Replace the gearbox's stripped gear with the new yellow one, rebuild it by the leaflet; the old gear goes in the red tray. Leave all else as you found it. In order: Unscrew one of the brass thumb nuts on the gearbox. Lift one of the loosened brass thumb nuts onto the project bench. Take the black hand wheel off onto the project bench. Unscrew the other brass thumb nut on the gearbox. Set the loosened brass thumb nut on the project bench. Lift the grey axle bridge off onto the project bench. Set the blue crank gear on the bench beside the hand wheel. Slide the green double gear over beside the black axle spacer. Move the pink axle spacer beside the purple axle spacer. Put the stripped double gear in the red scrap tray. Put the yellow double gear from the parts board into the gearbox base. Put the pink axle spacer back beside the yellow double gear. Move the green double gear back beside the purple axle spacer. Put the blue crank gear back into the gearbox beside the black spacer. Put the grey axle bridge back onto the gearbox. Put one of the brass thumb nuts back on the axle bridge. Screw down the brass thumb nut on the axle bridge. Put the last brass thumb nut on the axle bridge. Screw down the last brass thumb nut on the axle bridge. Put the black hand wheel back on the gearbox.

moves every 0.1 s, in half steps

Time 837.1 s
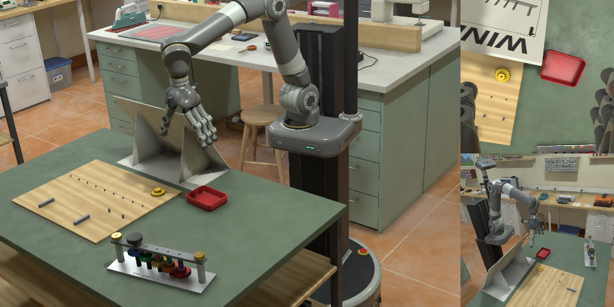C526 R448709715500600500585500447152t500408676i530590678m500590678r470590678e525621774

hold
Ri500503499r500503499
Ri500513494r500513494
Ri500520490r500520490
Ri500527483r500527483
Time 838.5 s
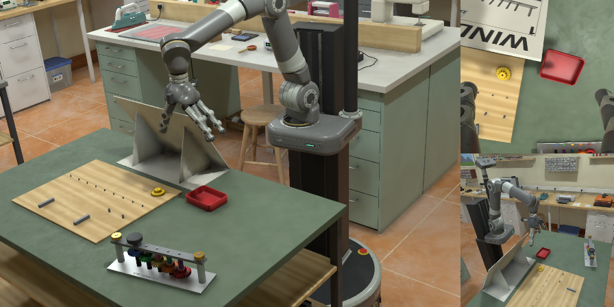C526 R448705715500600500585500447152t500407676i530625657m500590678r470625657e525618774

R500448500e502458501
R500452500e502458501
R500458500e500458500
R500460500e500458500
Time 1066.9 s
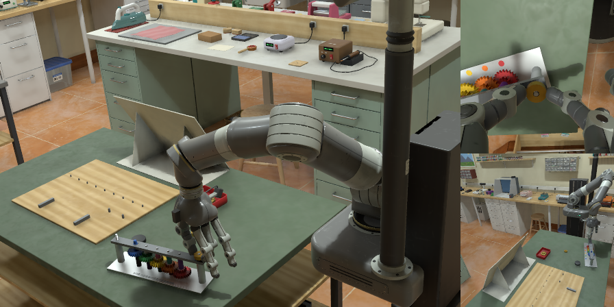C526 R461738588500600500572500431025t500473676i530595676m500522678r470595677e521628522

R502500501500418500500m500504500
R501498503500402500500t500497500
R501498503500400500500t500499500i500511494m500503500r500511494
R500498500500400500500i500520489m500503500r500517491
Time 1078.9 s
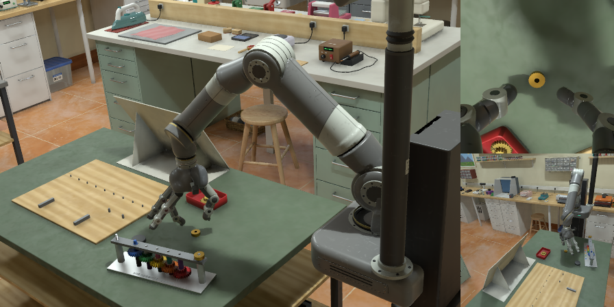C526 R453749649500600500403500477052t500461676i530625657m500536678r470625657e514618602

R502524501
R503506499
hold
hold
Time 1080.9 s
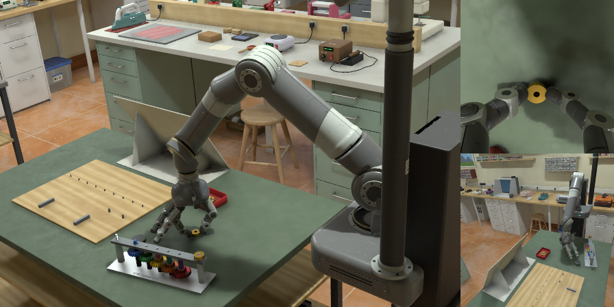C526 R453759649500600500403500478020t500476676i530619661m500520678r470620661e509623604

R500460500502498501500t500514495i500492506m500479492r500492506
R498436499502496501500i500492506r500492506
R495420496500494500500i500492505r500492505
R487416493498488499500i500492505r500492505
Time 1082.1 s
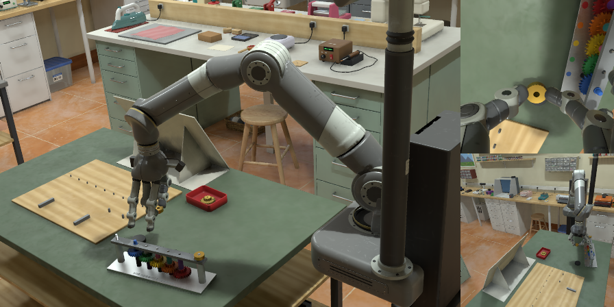C526 R428729635500600500468500405020t500476675i530599675m500520678r470599675e511620600

R422500456500412500500
R422500457499412502500
R424502456499414502500
R433504461499422502500
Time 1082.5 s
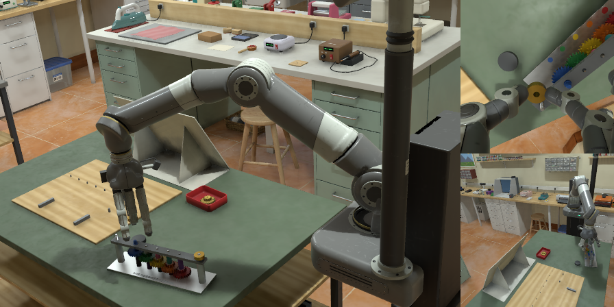C526 R411729625501600500535500406020t500476675i530599675m500520678r470599675e502631602

R442508467499432502500
R459514477501452503500
R476518485501474503500
R489512494500488500500
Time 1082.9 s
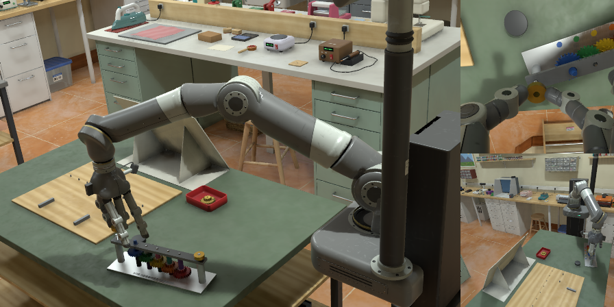C526 R401732619500600500567500426020t500476675i530599675m500520678r470599675e495640602

hold
hold
R502498501499502502500
hold
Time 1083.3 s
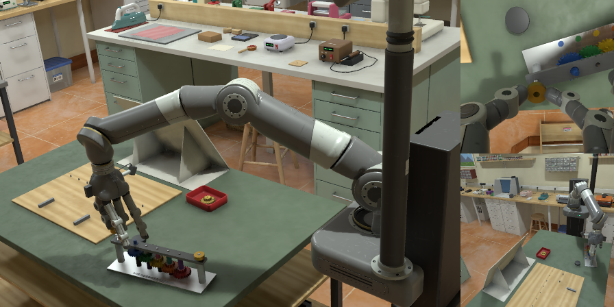C526 R401732619500600500568500427020t500476675i530599675m500520678r470599675e495640602

hold
R502506501
R502510501
R502514501
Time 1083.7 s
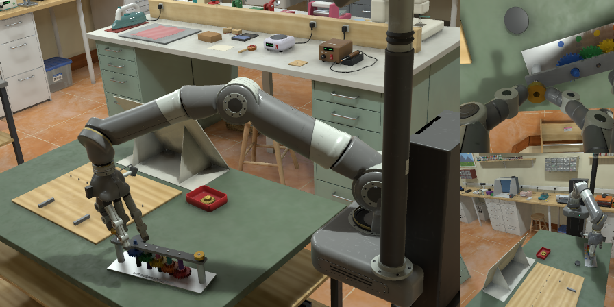C526 R401734619500600500568500427020t500476675i530599675m500520678r470599675e495640602

R500516500
R500516500
R500514500
hold
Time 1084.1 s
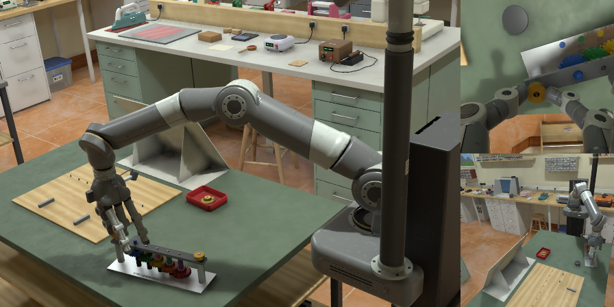C526 R401737619500600500568500427020t500476675i530599675m500520678r470599675e495642602

R500502500500506500500
R501500498500542500500
R501500498500582500500
R501500498500600500500
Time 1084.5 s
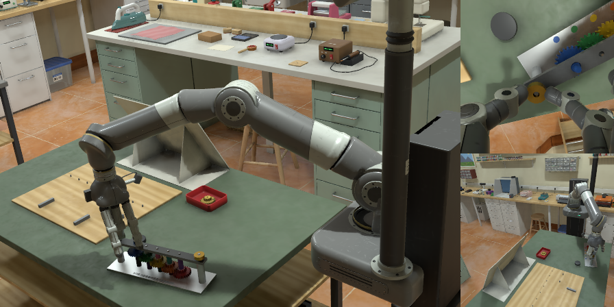C526 R401737619500600500541500409020t500476676i530599675m500519678r470599675e494642601

R500500500500602500500
R500500500500602500500
R500500500500602500500e493498472
R500500500500602500500
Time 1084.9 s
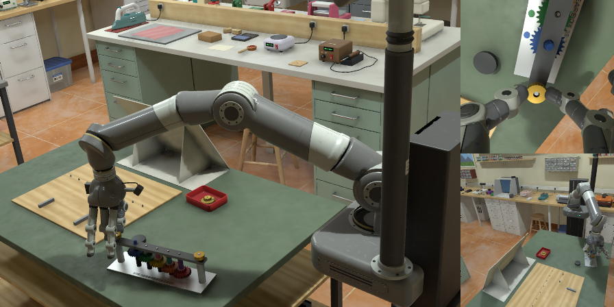C526 R400737619500600500464500407020t500476675i530598675m500519678r470599675e493641596

R500500500500602500500
R500500500500602500500
R500500500500602500500
R500500500500602500500
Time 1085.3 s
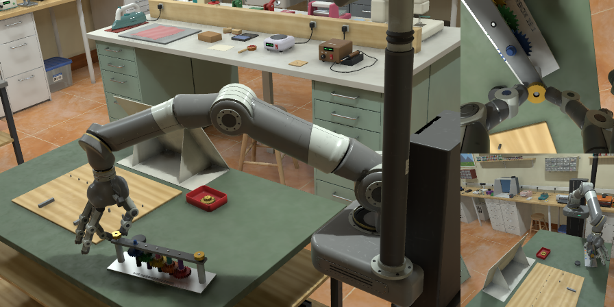C526 R400737619500600500408500460020t500476675i530598675m500519678r470599675e491642591

R500500500500602500500
R500500500500602500500
R500500500500602500500
R500500500500602500500
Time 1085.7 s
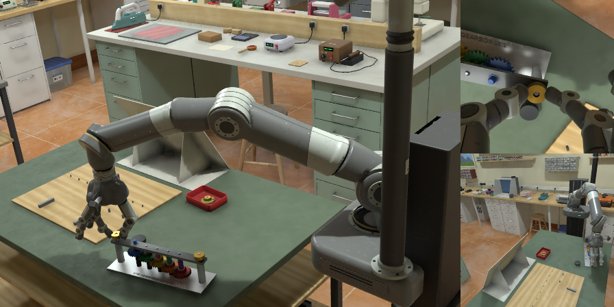C526 R400737620500600500407500538020t500476675i530598675m500519678r470599675e490643587

R502500501500600500500
R502500501500600500500e492510474
R502500501500602500500
R500500500500602500500
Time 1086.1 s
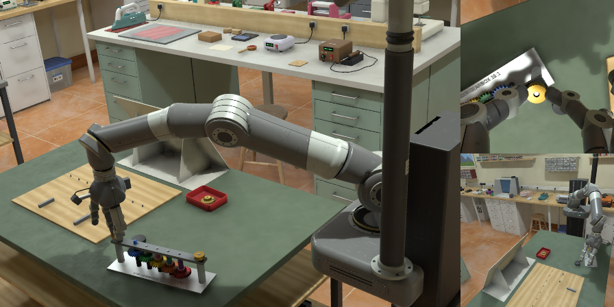C526 R400737620500600500461500592020t500476675i530598675m500520678r470599675e489645582

R502500501500602500500
R502500501500602500500
R502500501500602500500
R502500501500602500500
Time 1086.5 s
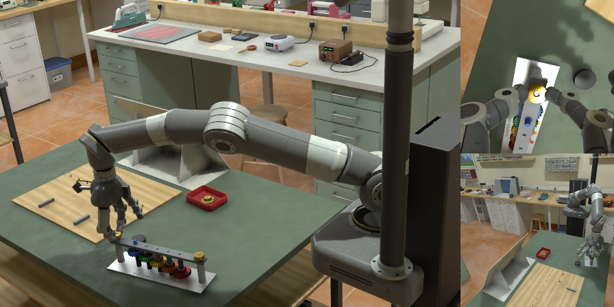C526 R401737620500600500538500592020t500476676i530598675m500519678r470599675e487647577

R503500499500600500500
R503500499500600500500e493518472
R501500498500602500500
R501500498500602500500
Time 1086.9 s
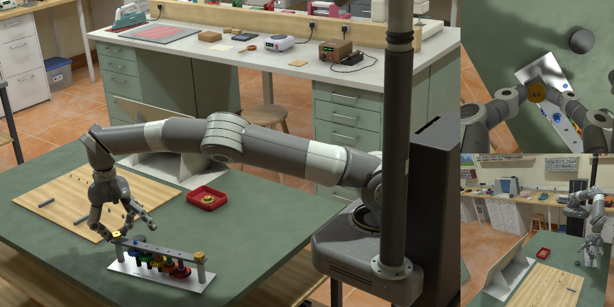C526 R401738620500600500593500538020t500476675i530598675m500520678r470599675e485651572

R502500501500602500500
R503500499500602500500
R501500498502602501500
R501500498500602500500
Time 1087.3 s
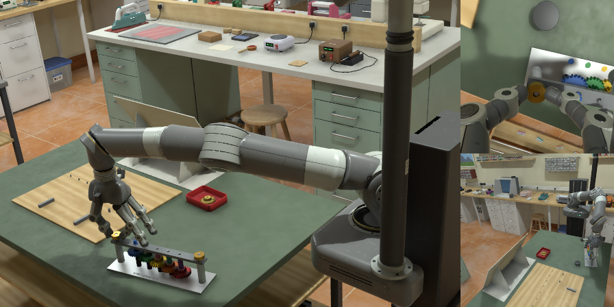C526 R401738619500600500592500461020t500476676i530598675m500519678r470599675e484656568

R500500500500594500500
R500500500500558500500
hold
hold
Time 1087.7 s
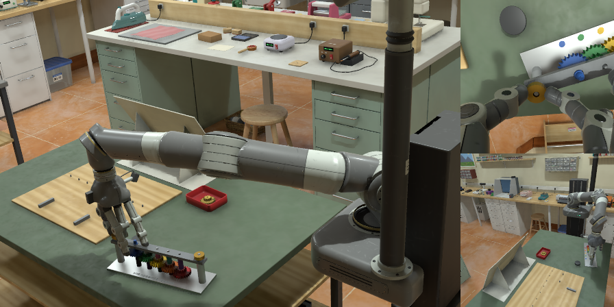C526 R401738619500600500565500424020t500476676i530598675m500519678r470599675e483659566

hold
R502500501500500500500t500507498i500499500m500489497
Rt500501500i500499500m500499500
Rt500499500i500501500m500501500
R500502500500492500500t500497500i500501500m500503500
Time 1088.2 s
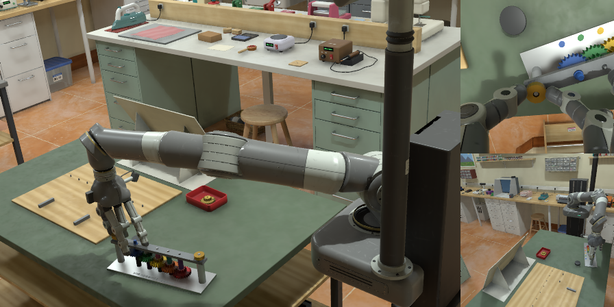C526 R401738619500600500566500425023t500474676i530599675m500521678r470599675e483658566

R500502500500456500500t500497500m500504500
R502500501500418500500t500495500i500507496m500507500r500507496
R502498501500400500500i500514491m500505500r500515491e507480511
R501498503500396500500t500498500i500515490r500516490
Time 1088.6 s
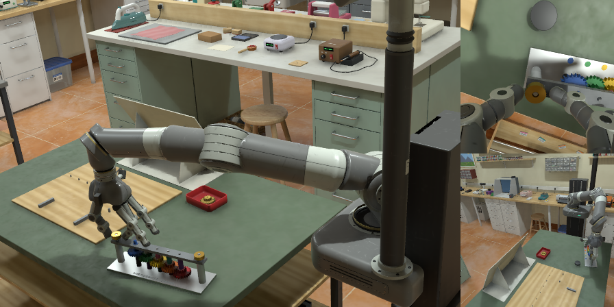C526 R401738619500600500597500477034t500470676i530608670m500527678r470609669e484655568

R499500502500398500500i500515489r500515490
R499498502500398500500i500513490m500501500r500512491
R502498501500398500500r500509493
R500498500500398500500i500506496
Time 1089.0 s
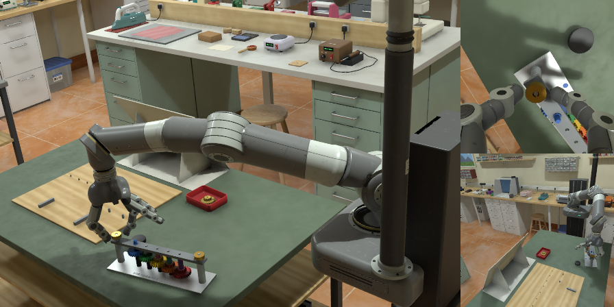C526 R401738620500600500584500554035t500470676i530623659m500528678r470623659e486650572

R499500502500398500500
R499500502500398500500i500501499r500502498
R500500500500398500500r500501499
R500498500500398500500
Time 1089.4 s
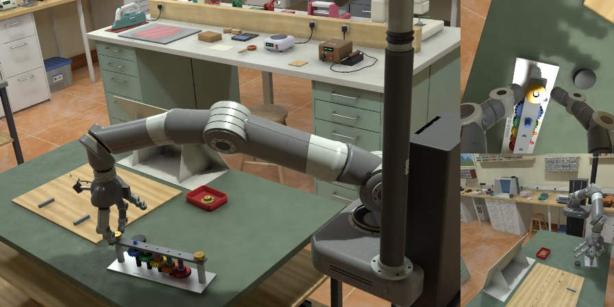C526 R401738620500600501520499598035t500470676i530622659m500528678r470624657e487647578

R500500500498398499500i500503497e504492518
R497498501500398500500i500504496
R498500499500398500500
R501500498500400500500
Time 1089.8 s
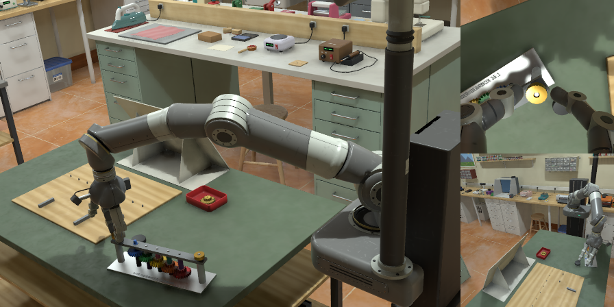C526 R400738620500600500444500583035t500470676i530622660m500528678r470624657e489644582

R502500501500398500500
R500498500500398500500
R500498500500398500500
R500500500501398498500
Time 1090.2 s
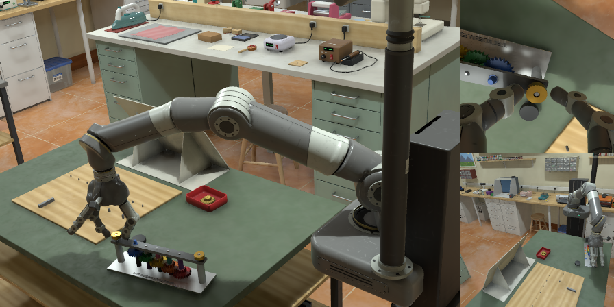C526 R400738620500600500402500518035t500470676i530622660m500528678r470624657e490642587

R500500500501398498500
R501500498500400500500
R501500498500400500500
R503498499500398500500
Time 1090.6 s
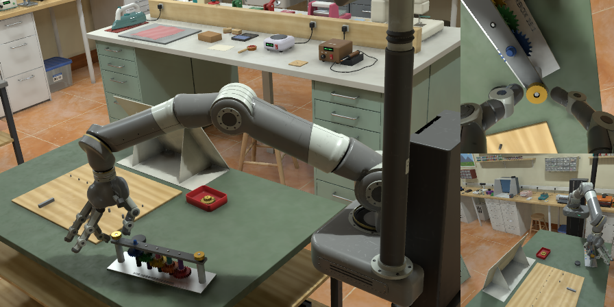C526 R400738619500600500418500443035t500470676i530622660m500528678r470624657e492641592

R500500500500398500500
R500500500500406500500e502502513
R500500500500442500500
hold
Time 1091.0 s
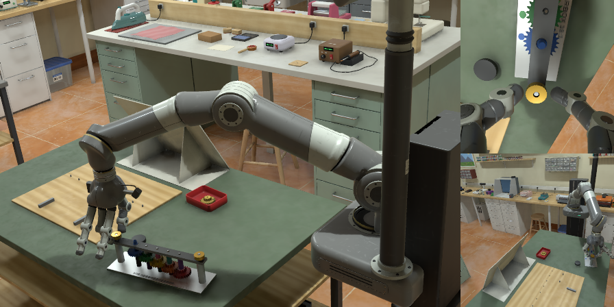C526 R400738619499600500461500408035t500470676i530622660m500528678r470624657e493641596

hold
hold
R500500500501500498500t500506500i500503497m500495500
hold
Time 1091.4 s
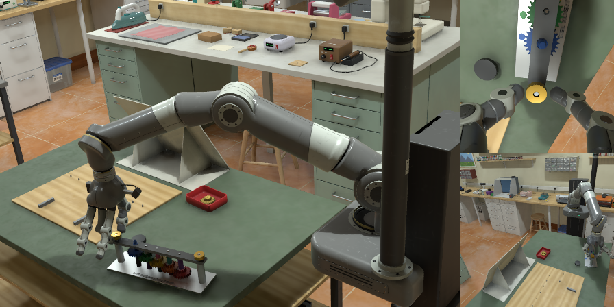C526 R400738619500600500461500408031t500472676i530621660m500526678r470624657e492641595

R502500501500500500500t500506500m500495500
R502500501t500501500m500495500
Rm500495500
Rt500504498i500503497m500494498r500499501
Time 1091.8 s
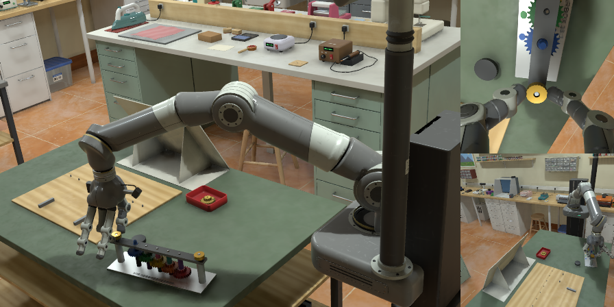C526 R400738619500600500460500408025t500473676i530621660m500522679r470624657e493641595

Rt500511497i500500499m500487495r500495504
R502500501500508500500t500516495i500496503m500481492r500493506
R500500500500544500500t500516494i500494505m500480491r500492506
R500500500500582500500t500516494i500495504m500478491r500492506
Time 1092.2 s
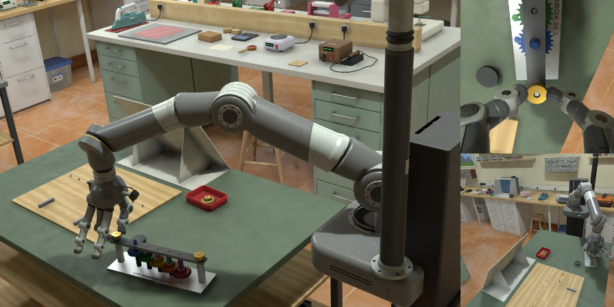C526 R400738619500600500440500420022t500476676i530613667m500521678r470617664e492641595

R500498500500600500500i500496503r500492506
R500498500500604500500t500515495r500492505
R499498502500602500500i500497502r500492505
R499498502500602500500r500492505
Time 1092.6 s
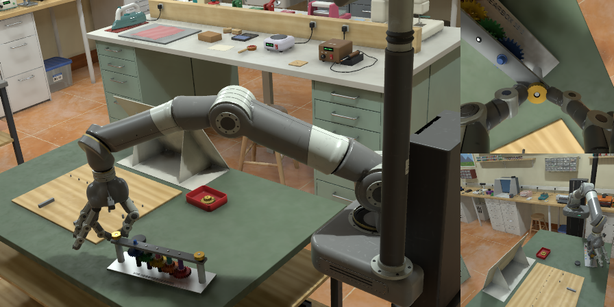C526 R400738620500600500401501486022t500476676i530609670m500521678r470607670e491642591

R499500502499602502500r500492505
R499500502500602500500i500499501r500492505
R501498503500602500500
R501500503502604501500e494506470
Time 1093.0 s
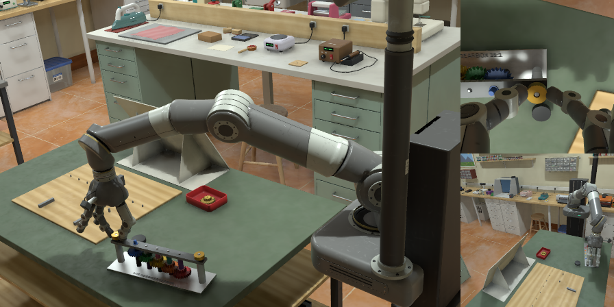C526 R400738620500600500421500561022t500476676i530607671m500521678r470599675e490643586

R501500503502604501500
R502500501500602500500
R501500503500602500500
R502500501500602500500
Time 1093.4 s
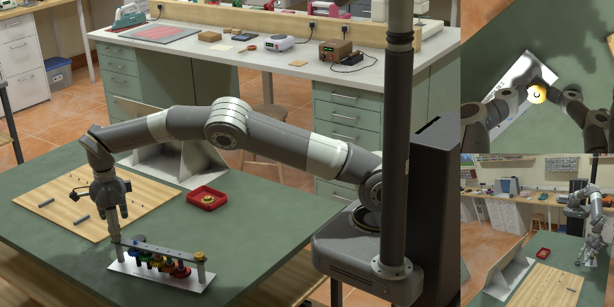C526 R400738620500600500489500599022t500476676i530606672m500521678r470598676e488646581

R502500501500602500500
R502500501500602500500
R502500501500602500500
R502500501502602501500e493514472
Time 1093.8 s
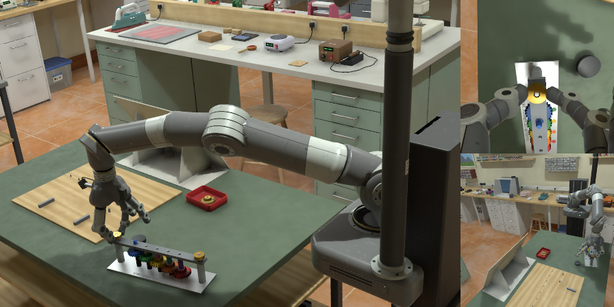C526 R401738620500600500563500578022t500476676i530606672m500521678r470598676e487648576

R502500501502602501500
R502500501500604500500
R502500501500604500500
R503500499500602500500
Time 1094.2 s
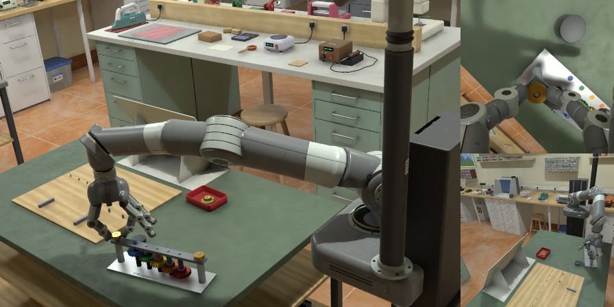C526 R401738620500600500600500509022t500476676i530606672m500521678r470598676e485652571

R503500499500602500500e492526476
R503500499500602500500
R503500499500602500500
R501500498500594500500
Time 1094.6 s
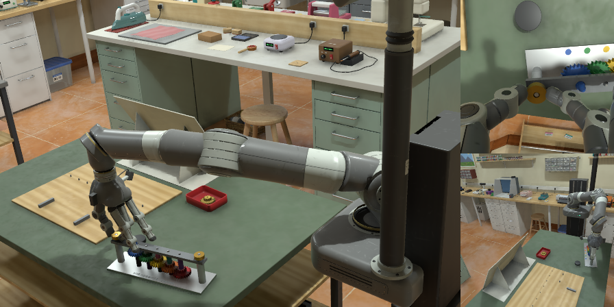C526 R401738620500600500577500436022t500476676i530606672m500521678r470598676e484657566

R501500498500558500500
hold
R502500501500502500500
hold
Rt500512496m500484494r500501499
Rt500504499i500501500m500495499r500500499
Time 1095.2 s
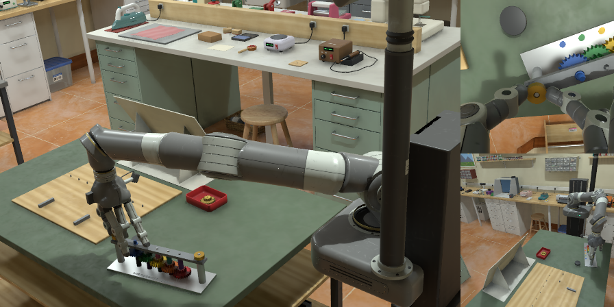C526 R401738620500600500565500424022t500476676i530606672m500521678r470598676e483659565

Rt500499500m500501500r500500501
Rt500498500m500502500r500500501
R501500498500492500500t500497500i500500501m500503500
R501500498500456500500t500496500i500500501m500504500r500502499
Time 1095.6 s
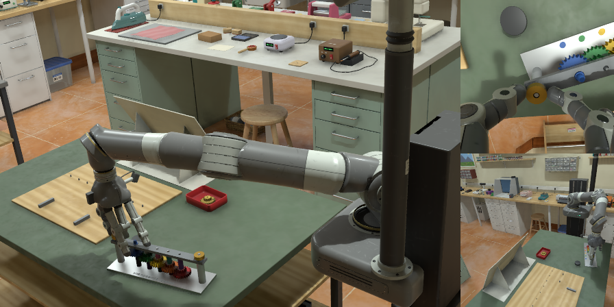C526 R401738619500600500567500426027t500473676i530607671m500523678r470597677e483659565

R500500500498416499500t500496500i500508494m500504500r500509494
R501498503500400500500i500507495m500503500r500519488
R501498504500398500500i500514489m500502500r500523483
R500498500500396500500i500511491r500520485
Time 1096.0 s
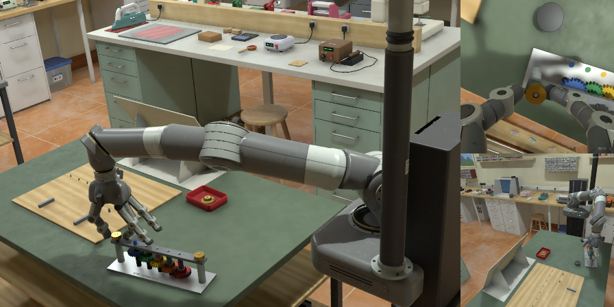C526 R401738620500600500599500487035t500469676i530614666m500527678r470611668e485654569

R499498502500398500500i500510492
R502500501500398500500t500501500i500506495
R501500503500398500500e505486517
R500498500500398500500r500505496
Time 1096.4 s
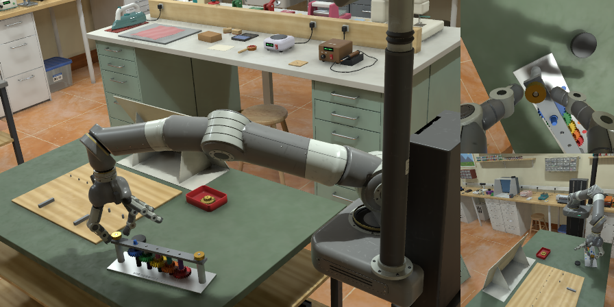C526 R401738620500600500578500562035t500470676i530623658m500528678r470620661e486650574

R498500499500398500500i500502498
R499500502500398500500r500504496
R499498502498398499500
R500500500498398499500
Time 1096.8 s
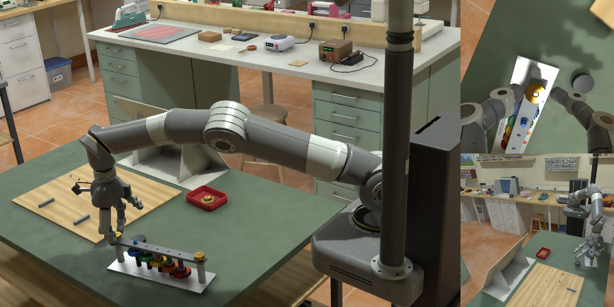C526 R401738620500600500511500599034t500470676i530622659m500528678r470624657e488647579

R500500500500398500500
R500498500500398500500
R500498500500398500500
R500500500500398500500
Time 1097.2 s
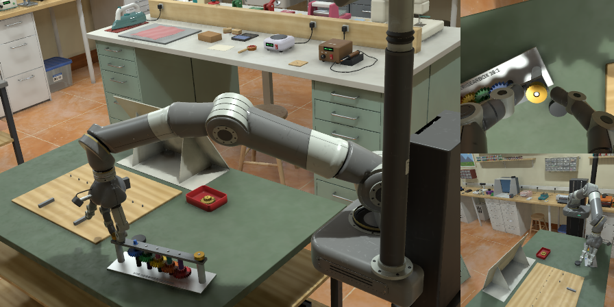C526 R400738620500600500436500577034t500470676i530622659m500528678r470625657e489644584

R501500498500398500500e505494517
R500500500500398500500
R500500500500398500500
R500500500500398500500
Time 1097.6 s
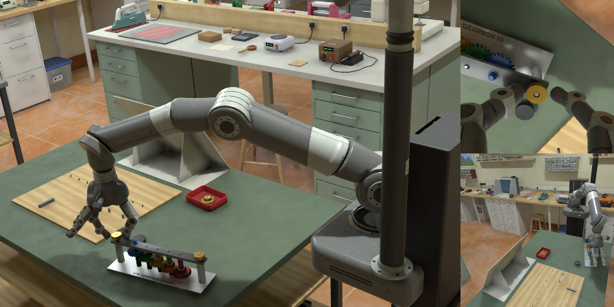C526 R400738620500600500400500508034t500470676i530622659m500528678r470625657e491643589

R501500498500398500500
R501498498501398498500
R500498500501398498500
R500500500498398499500
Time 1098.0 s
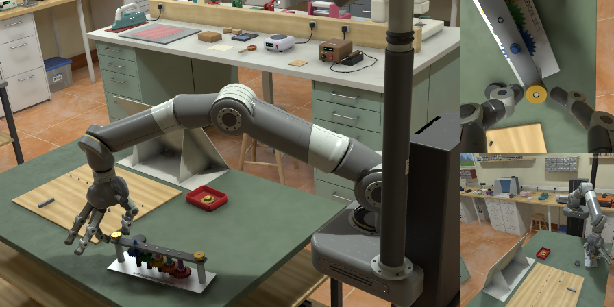C526 R400738619500600500425500434034t500470676i530622659m500528678r470625657e492642594

R502500501500406500500
R502500501500442500500
hold
hold
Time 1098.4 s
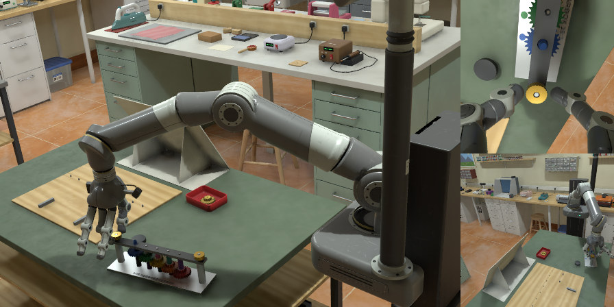C526 R400738619500600500462500408034t500470676i530622659m500528678r470625657e493642597

hold
R500498500500500500500t500505500m500496500
Rt500506500m500495500
Rt500506500m500495500
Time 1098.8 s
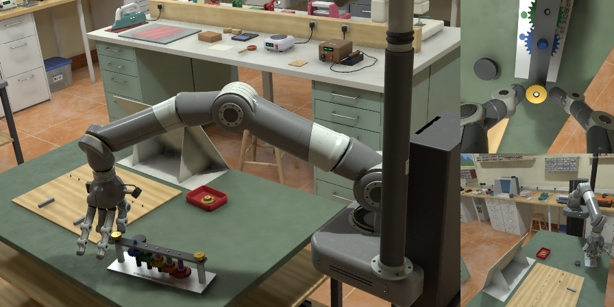C526 R400738619500600500462500408028t500473676i530622659m500525678r470625657e493642597

Rt500506500m500495500
Rt500501500m500495500
Rt500500499m500495500
Rt500507497i500501499m500492497r500498502
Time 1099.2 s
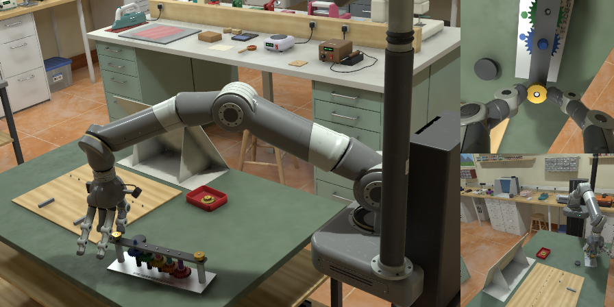C526 R400738619500600500461500408023t500475677i530622659m500521679r470625657e493642597

R500500500500508500500t500513496i500498502m500485494r500494505
R502500501500544500500t500518494i500494505m500479491r500493506
R500500500500584500500i500492506r500492506e493500476
R500500500500600500500i500492506r500492506
